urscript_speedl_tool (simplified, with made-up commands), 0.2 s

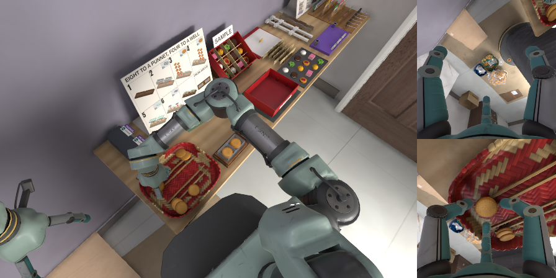R -151 834 315, 3 100 3, 98 -2 -19, 58, tips 0 -37 147, 32 18 147, -32 18 147. L -328 579 80, 0 100 0, 77 0 63, 142, tips 0 82 147, 71 -41 147, -71 -41 147. Base. Camera 873, 4 85 53, 100 -5 0

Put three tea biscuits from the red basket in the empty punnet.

right: speedl(in_tool([0.002, 0.000, 0.034, 0.00, 0.00, 0.00]), a=5)
right: rq_move(152)
right: set_thumb([0.000, 0.000, 0.000])
right: set_index([0.000, 0.000, 0.000])
right: set_middle([0.000, 0.000, 0.000])
left: speedl(in_tool([0.000, 0.000, 0.000, 0.00, 0.00, 0.00]), a=5)
left: rq_move(0)
left: set_thumb([0.000, 0.000, 0.000])
left: set_index([0.000, 0.000, 0.000])
left: set_middle([0.000, 0.000, 0.000])
set_base([0.000, 0.000, 0.00])
